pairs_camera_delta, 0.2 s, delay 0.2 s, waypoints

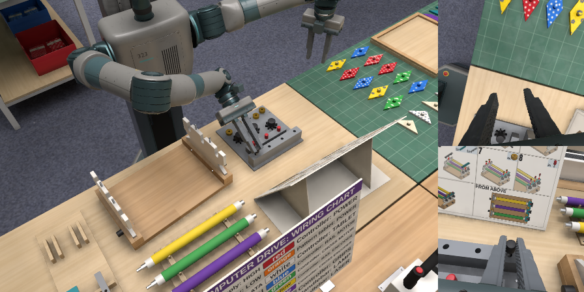R 125 6 1257, 49 87 -2, -83 46 -33, 16. L 351 -321 1354, 5 64 76, 86 36 -36, 45. Base. Camera 1902, -6 -65 -76

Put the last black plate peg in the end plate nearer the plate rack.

R: position x=-2 y=-19 z=-22 rotation rx=+0.1 ry=+0.1 rz=-0.2 grip=-16 | L: position x=-1 y=+0 z=+0 rotation rx=-0.5 ry=+0.0 rz=+0.5 | base forward=+0 left=+0 turn_left=+0.0
